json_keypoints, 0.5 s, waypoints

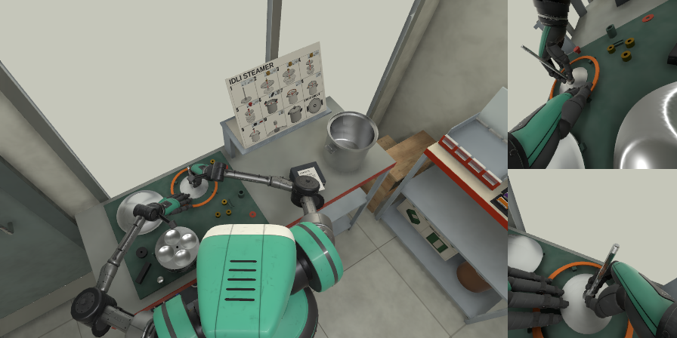R 619 -48 38, 2 37 -93, 100 -3 1, 8, tips 14 38 123, 24 60 125, 6 62 124, -10 42 58, -22 41 52. L 528 83 8, -4 7 -100, -49 87 8, 28, tips 56 -104 74, 26 -141 100, 5 -154 101, -17 -145 98, -40 -121 88. Base. Camera -116 91 1252, 46 -28 -84, -52 -86 0
{"right": {"points": [616.8, -91.6, 149.6, 605.1, -47.3, 37.8, 633.3, -48.1, 38.1], "thumb": [14.3, 37.7, 123.3], "index": [23.7, 60.2, 125.0], "middle": [6.0, 61.6, 124.3], "ring": [-9.6, 41.8, 58.2], "little": [-21.6, 41.4, 52.5]}, "left": {"points": [532.6, 75.0, 128.1, 516.2, 103.7, 10.2, 540.0, 61.9, 6.6], "thumb": [55.6, -104.1, 73.9], "index": [26.2, -141.0, 100.2], "middle": [4.9, -153.6, 101.3], "ring": [-17.4, -144.7, 97.6], "little": [-39.5, -120.7, 88.2]}, "base": [0.0, 0.0, 0.000]}

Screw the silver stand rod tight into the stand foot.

{"right": {"points": [589.1, -77.2, 147.1, 612.3, -39.1, 35.3, 626.9, -52.7, 35.4], "thumb": [17.4, 48.3, 120.2], "index": [22.6, 53.0, 122.8], "middle": [5.6, 56.8, 123.4], "ring": [-10.6, 42.6, 56.8], "little": [-21.5, 41.7, 51.6]}, "left": {"points": [533.5, 74.3, 126.6, 516.9, 103.0, 9.0, 539.5, 63.3, 5.0], "thumb": [55.7, -104.0, 73.9], "index": [26.4, -143.3, 97.0], "middle": [4.6, -148.4, 106.3], "ring": [-17.8, -144.5, 98.3], "little": [-40.1, -122.6, 85.3]}}
